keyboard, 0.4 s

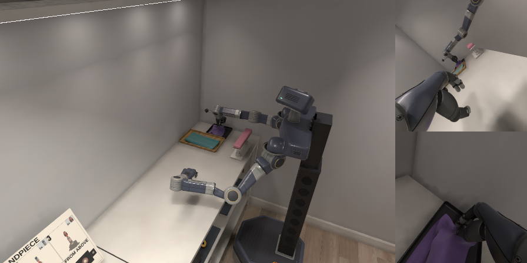R 212 1131 2018, 1 100 1, 42 -1 91, 0, tips 16 39 125, 24 52 126, 6 51 126, -10 43 56, -22 42 51. L -7 1093 1259, 11 88 47, -42 47 -78, 44, tips 15 -17 124, 24 -76 125, 6 -76 126, -10 -40 66, -21 -39 60. Base. Camera 1179, 1 51 86, 100 -2 0

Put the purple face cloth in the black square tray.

R> d6 f9 w12 i3 l2
